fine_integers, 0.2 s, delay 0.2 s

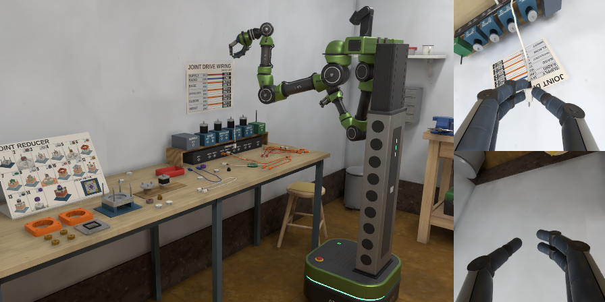R 491 -493 1093, 69 -41 -59, 34 91 -23, 23, tips 0 -20 145, 12 20 146, -12 20 146. L 651 336 1439, 73 -6 -68, 40 84 36, 6, tips 0 12 144, 12 -11 146, -12 -12 147. Base. Camera -832 2149 1443, 63 -74 -24, -76 -65 0
49111,-49336,109329,2661,22277,-4563,2326,0,-2045,14520,1152,1991,14634,-1151,1991,14634,65080,33636,143861,6807,22321,2200,591,0,1172,14445,1151,-1062,14622,-1151,-1197,14690,0,0,0

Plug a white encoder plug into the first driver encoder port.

49187,-49481,109239,2667,22285,-4547,2343,0,-2070,14527,1151,2024,14644,-1151,2024,14644,65181,33394,143876,6819,22325,2212,0,0,-125,13889,1152,24,14185,-1152,13,14224,8,-19,-1
